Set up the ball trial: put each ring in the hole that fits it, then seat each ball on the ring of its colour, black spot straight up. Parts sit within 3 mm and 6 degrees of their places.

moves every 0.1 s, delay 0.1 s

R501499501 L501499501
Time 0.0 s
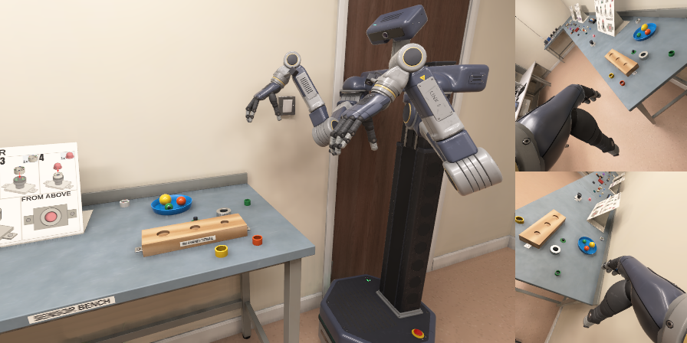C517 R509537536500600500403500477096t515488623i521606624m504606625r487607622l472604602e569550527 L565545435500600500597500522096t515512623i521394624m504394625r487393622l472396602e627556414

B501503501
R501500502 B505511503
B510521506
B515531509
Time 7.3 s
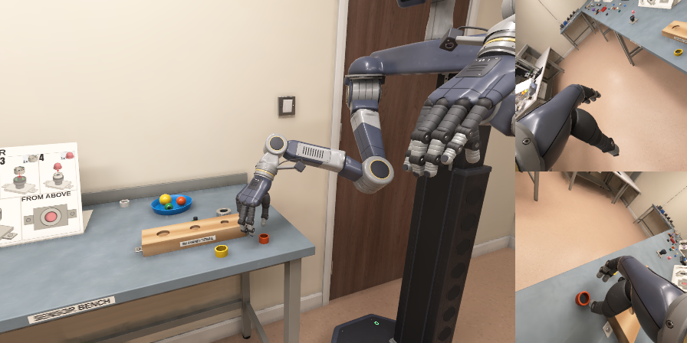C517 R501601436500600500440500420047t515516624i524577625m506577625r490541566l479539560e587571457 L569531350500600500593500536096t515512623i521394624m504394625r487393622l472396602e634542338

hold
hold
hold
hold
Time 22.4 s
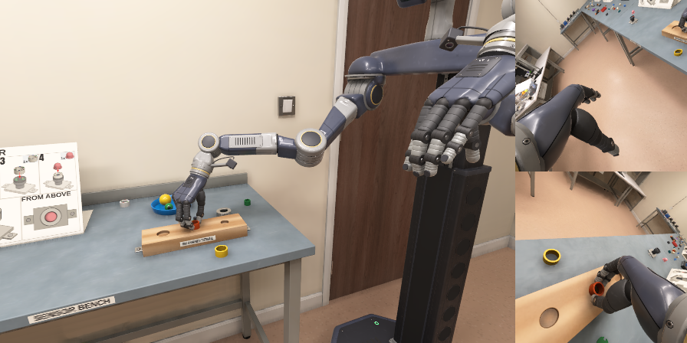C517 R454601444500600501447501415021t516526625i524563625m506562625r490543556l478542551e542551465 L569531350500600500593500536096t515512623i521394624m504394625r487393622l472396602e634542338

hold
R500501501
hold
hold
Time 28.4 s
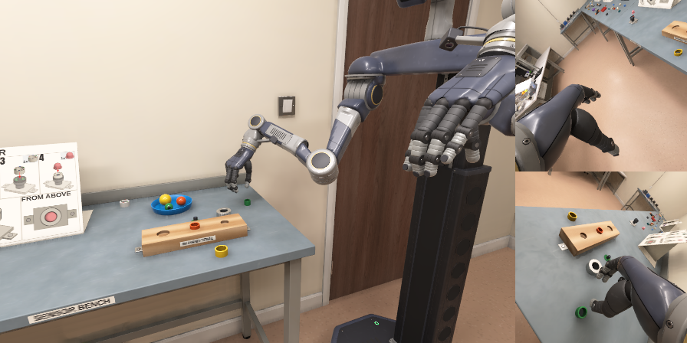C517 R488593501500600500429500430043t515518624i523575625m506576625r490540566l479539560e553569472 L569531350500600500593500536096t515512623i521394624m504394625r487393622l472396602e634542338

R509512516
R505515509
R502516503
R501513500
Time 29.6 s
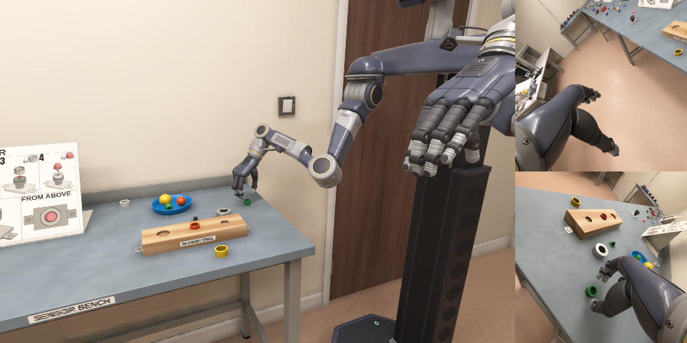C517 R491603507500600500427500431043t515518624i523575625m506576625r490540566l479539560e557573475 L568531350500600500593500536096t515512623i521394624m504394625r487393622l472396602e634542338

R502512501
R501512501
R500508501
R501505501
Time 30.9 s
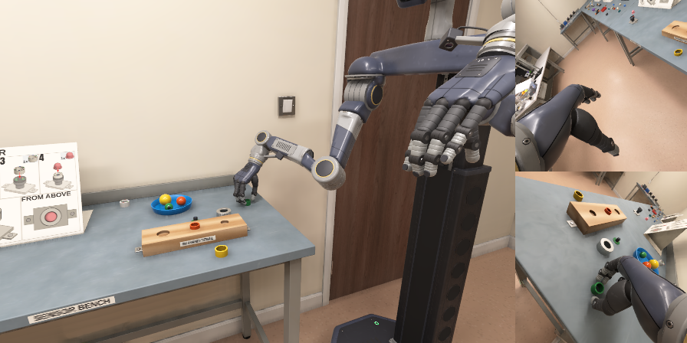C517 R492609507500600500427500431029t515524624i523568625m506568625r490540566l479539560e560575476 L568531350500600500593500536096t515512623i521394624m504394625r487393622l472396602e634542338

Rt500504500i500495500m500495500
Rt500504500i500495500m500495500
Rt500504500i500495500m500495500
Rt500499500i500495500m500499500
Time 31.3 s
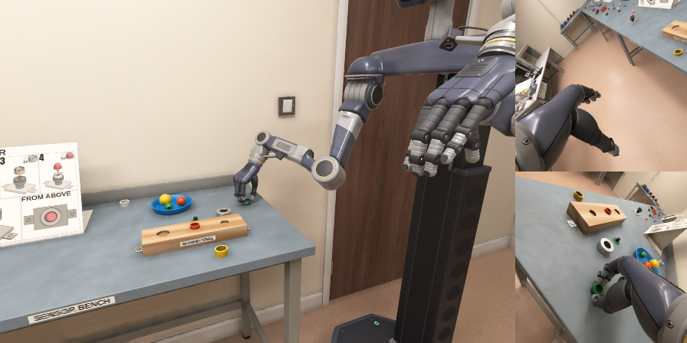C517 R492609507500600500427500431020t515527624i524562626m506563625r490540566l479539560e560575476 L568531350500600500593500536096t515512623i521394624m504394625r487393622l472396602e634542338

Rt500505499i500498499m500498499l500500499
Rt501512497i499497498m500496498r500500497l500500497
Rt501515496i499497498m500495498l501500497
Rt501510497m500496498r500500497
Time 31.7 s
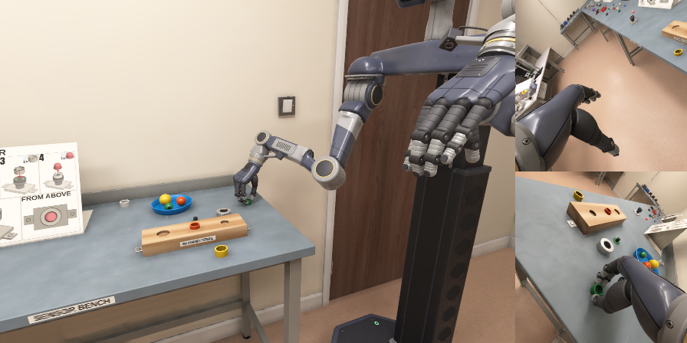C517 R492609507500600500427500431018t515529624i524561625m507562625r490540564l478539558e560575476 L568531350500600500593500536096t515512623i521394624m504394625r487393622l472396602e634542338

Rt501509498r500500497l501501498
Ri499495499l501501498
Rr500500497l500500498
Rr500500497l500500498
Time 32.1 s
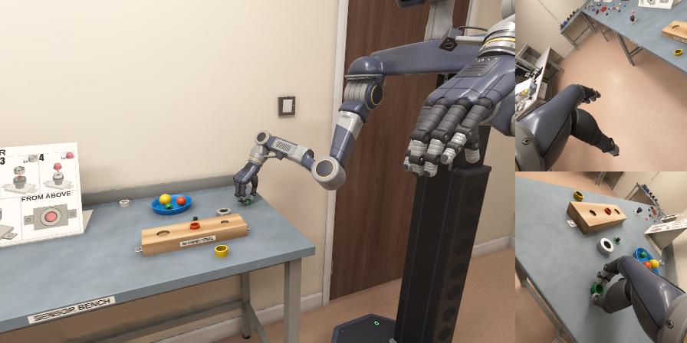C517 R492609507500600500427500431018t515529624i524561625m507562625r490540561l479540555e560575476 L569531350500600500593500536096t515512623i521394624m504394625r487393622l472396602e634542338

hold
R500499501r500501497l500501498e498497497
R500496501
R501492500
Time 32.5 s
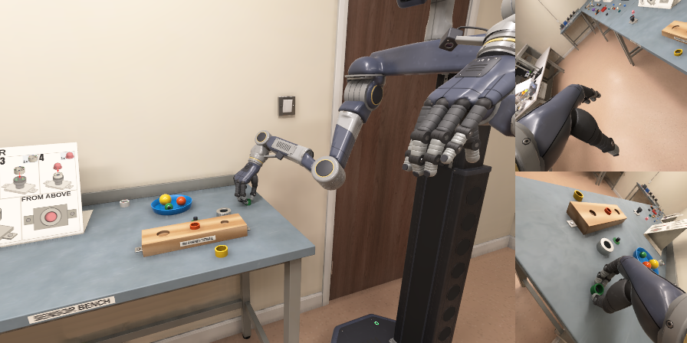C517 R491609507500600500427500431018t515529624i524561625m507562625r491541558l479540553e559574475 L569531350500600500593500536096t515512623i521394624m504394625r487393622l472396602e634542338

R501488500500501500500r499501499l500501499
R500483500
R500477500
R500475499r500502499
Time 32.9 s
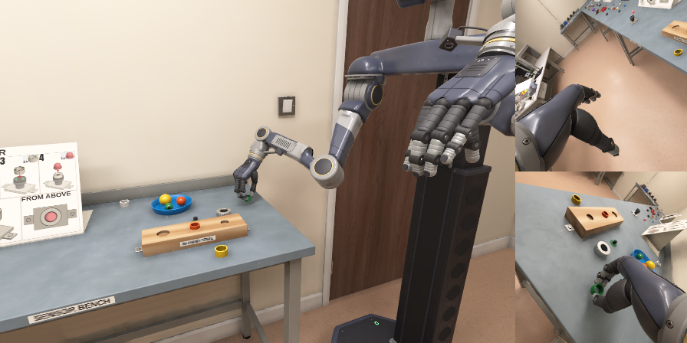C517 R491604507500600500427500432018t515529624i524561625m507562625r490542556l478541551e558573475 L569531350500600500593500536096t515512623i521394624m504394625r487393622l472396602e634542338

R500476495500499500500
R499480491500497500500e492491494
R496484486500496500500
R495489482500496500500
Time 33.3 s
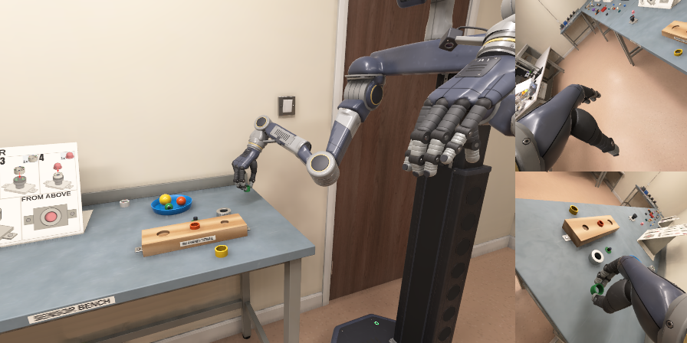C517 R491593503500600500429500430018t515529624i524561625m507562625r490543556l478542551e553569472 L569531350500600500593500536096t515512623i521394624m504394625r487393622l472396602e634542338

R495493478500495500500
R494496475500494500500
R494499473500493500500
R494501471500493500500
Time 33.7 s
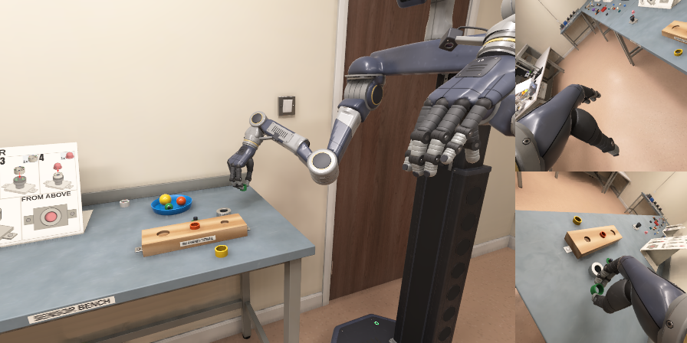C517 R487590493500600501435500424018t515529624i524561625m507562625r490543556l478542551e555568469 L569531350500600500593500536096t515512623i521394624m504394625r487393622l472396602e634542338

R493501471500493500500e503495490
R492501471499494500500e501493490
R493500470499494500500
R494499471500493501500
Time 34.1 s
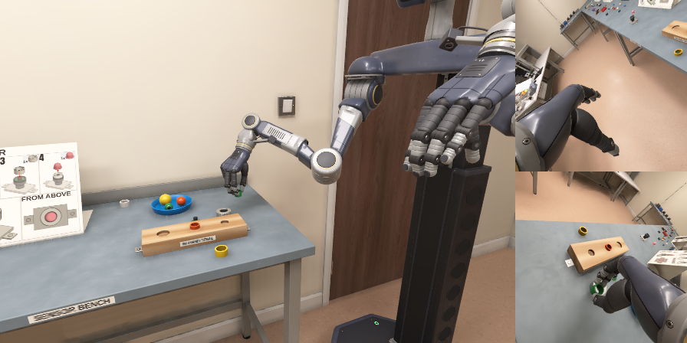C517 R484591481500600500442501418018t515529624i524561625m507562625r490543556l478542551e555566466 L569531350500600500593500536096t515512623i521394624m504394625r487393622l472396602e634542338

R494500471500493501500
R494500472500493500500
R494500472499493500500
R493500471499494500500
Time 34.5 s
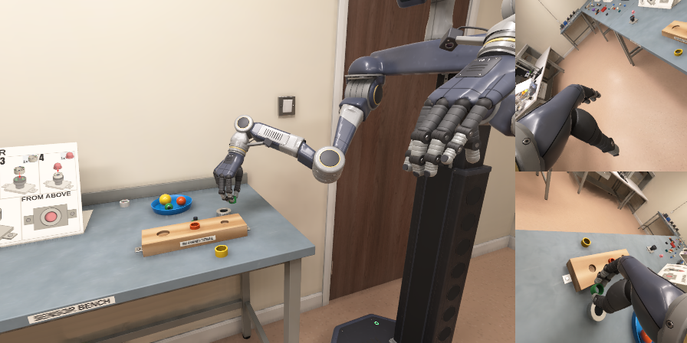C517 R481591468500600501451501413018t515529624i524561625m507562625r490543556l478542551e556564464 L569531350500600500593500536096t515512623i521394624m504394625r487393622l472396602e634542338

R493500470500494500500e497490493
R494502475500494501500e497492494
R495506482499495501500
R497511490t501510497i499495498
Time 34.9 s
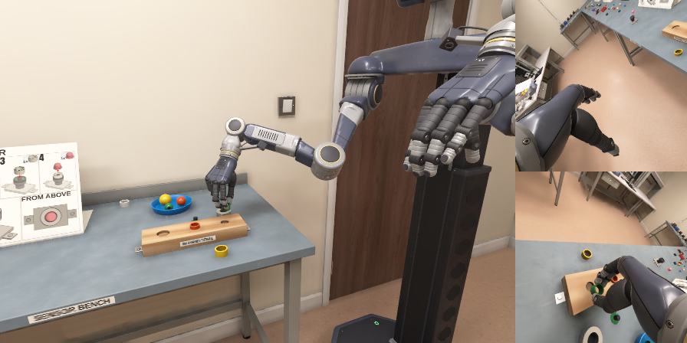C517 R477592454500600501461501408018t515529624i524561625m507562625r490543556l478542551e554561461 L569532350500600500593500536096t515512623i521394624m504394625r487393622l472396602e634542338

R498513497
R500512500500500500500
R501508501
R501503501t501509498i499496499m499496499
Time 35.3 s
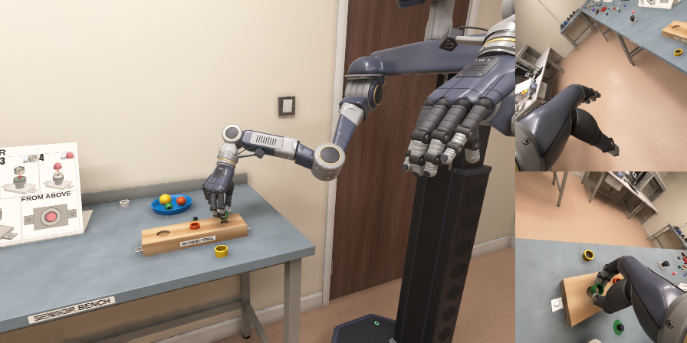C517 R476597451500600500462501407018t515529624i524561625m507562625r490543556l478542551e555562462 L569531350500600500593500536096t515512623i521394624m504394625r487393622l472396602e634542338

hold
hold
hold
R500501502
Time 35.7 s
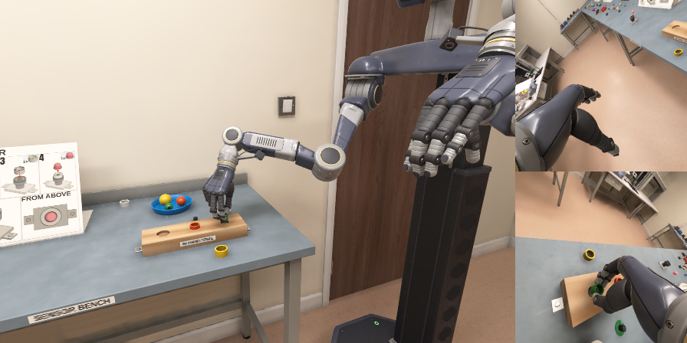C517 R476598451500600500462500407018t515529624i523562625m506562625r490543556l478542551e555562462 L569531350500600500593500536096t515512623i521394624m504394625r487393622l472396602e634542338

hold
R501502502
R502503503
R502503502
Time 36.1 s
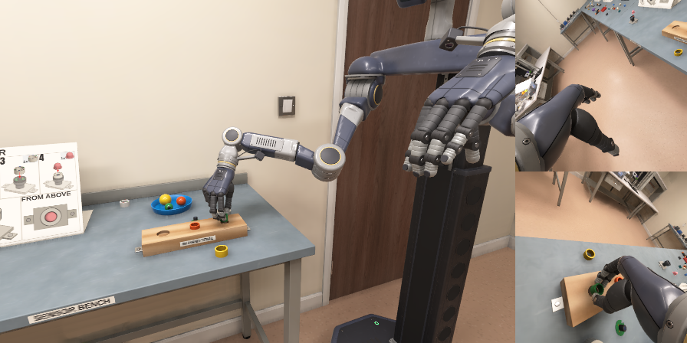C517 R476599452500600500462500407018t515529624i523562625m506562625r490543556l478542551e555562462 L569531350500600500593500536096t515512623i521394624m504394625r487393622l472396602e634542338

R501502502
hold
hold
hold
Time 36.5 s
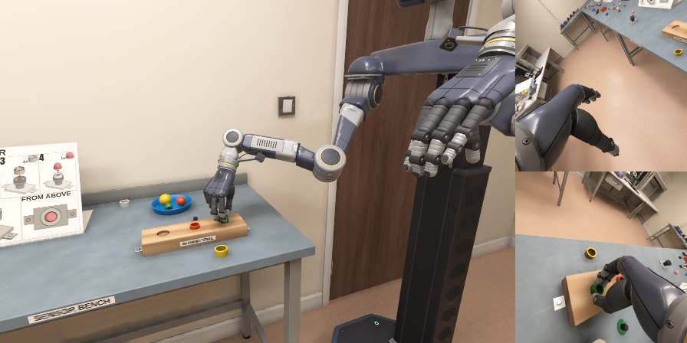C517 R476600452500600500462500407018t515529624i523562625m506562625r490543556l478542551e556563462 L569531350500600500593500536096t515512623i521394624m504394625r487393622l472396602e634542338

hold
R500500502
R501501502
R501502501
R501503501
R501503502t500509498i499494498m500495498
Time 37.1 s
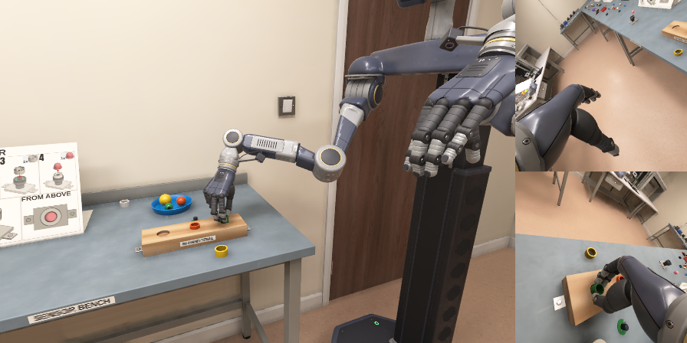C517 R476600452500600500462500407018t515529624i523562625m506562625r490543556l478542551e556563463 L569531350500600500593500536096t515512623i521394624m504394625r487393622l472396602e634542338

R501503502t500511497i499493498m500494498
R501504502t501512497
hold
hold
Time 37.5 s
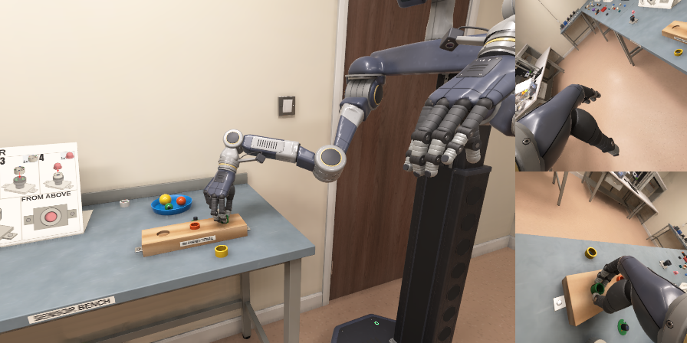C517 R476601452500600500462500407017t515530624i523561625m506562625r490543556l478542551e556563463 L569531350500600500593500536096t515512623i521394624m504394625r487393622l472396602e634542338

Rm500493497
hold
hold
R501502502
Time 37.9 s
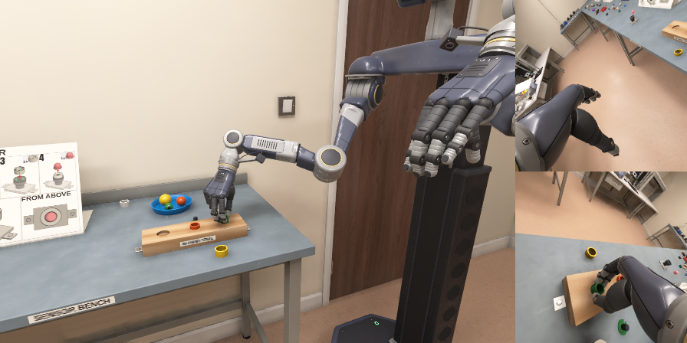C517 R476601452500600500462500407017t515530624i523561625m506562625r490543556l478542551e556563463 L569531350500600500593500536096t515512623i521394624m504394625r487393622l472396602e634542338

R501501502
hold
R501500501
R501499501
